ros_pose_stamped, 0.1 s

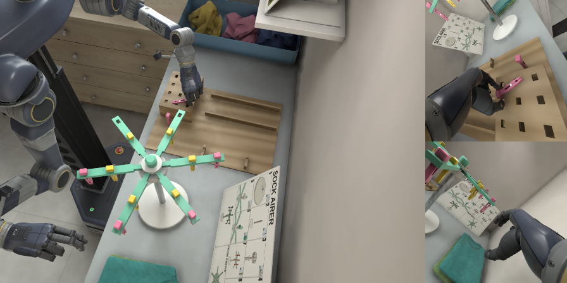R 254 -476 1055, 59 -2 -81, 79 21 57, 70, tips 15 4 125, 24 89 126, 6 89 125, -10 40 66, -21 39 60. L 366 190 878, 10 4 -99, -40 92 0, 20, tips 15 -23 124, 15 -72 126, 6 -43 74, -10 -40 65, -22 -39 59. Base. Camera 623 -575 1893, -10 50 -86, 97 25 3
right_pose: {position: {x: 0.2540, y: -0.4759, z: 1.0547}, orientation: {x: 0.601, y: 0.738, z: 0.185, w: 0.247}}
right_gripper: {position: 0.0703}
right_thumb: {thumb_x: 0.0149, thumb_y: 0.0039, thumb_z: 0.1246}
right_index: {index_x: 0.0238, index_y: 0.0892, index_z: 0.1255}
right_middle: {middle_x: 0.0063, middle_y: 0.0891, middle_z: 0.1254}
right_ring: {ring_x: -0.0098, ring_y: 0.0404, ring_z: 0.0663}
right_little: {little_x: -0.0209, little_y: 0.0387, little_z: 0.0599}
left_pose: {position: {x: 0.3655, y: 0.1898, z: 0.8783}, orientation: {x: -0.205, y: 0.977, z: 0.010, w: 0.055}}
left_gripper: {position: 0.0198}
left_thumb: {thumb_x: 0.0151, thumb_y: -0.0227, thumb_z: 0.1242}
left_index: {index_x: 0.0151, index_y: -0.0717, index_z: 0.1257}
left_middle: {middle_x: 0.0061, middle_y: -0.0432, middle_z: 0.0737}
left_ring: {ring_x: -0.0097, ring_y: -0.0404, ring_z: 0.0654}
left_little: {little_x: -0.0216, little_y: -0.0387, little_z: 0.0593}
base: {forward: 0.0000, left: 0.0000, turn_left: 0.000}

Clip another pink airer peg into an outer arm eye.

right_pose: {position: {x: 0.2541, y: -0.4758, z: 1.0547}, orientation: {x: 0.601, y: 0.738, z: 0.185, w: 0.246}}
right_gripper: {position: 0.0707}
right_index: {index_x: 0.0239, index_y: 0.0893, index_z: 0.1255}
right_middle: {middle_x: 0.0063, middle_y: 0.0892, middle_z: 0.1255}
right_ring: {ring_x: -0.0098, ring_y: 0.0405, ring_z: 0.0663}
right_little: {little_x: -0.0208, little_y: 0.0387, little_z: 0.0599}
left_pose: {position: {x: 0.3664, y: 0.1903, z: 0.8833}, orientation: {x: -0.208, y: 0.978, z: 0.002, w: 0.020}}
left_gripper: {position: 0.0196}
left_thumb: {thumb_x: 0.0149, thumb_y: -0.0228, thumb_z: 0.1242}
left_index: {index_x: 0.0148, index_y: -0.0720, index_z: 0.1255}
left_middle: {middle_x: 0.0057, middle_y: -0.0439, middle_z: 0.0740}
left_ring: {ring_x: -0.0098, ring_y: -0.0404, ring_z: 0.0650}
left_little: {little_x: -0.0214, little_y: -0.0387, little_z: 0.0594}
base: {forward: -0.0001, left: 0.0000, turn_left: 0.000}
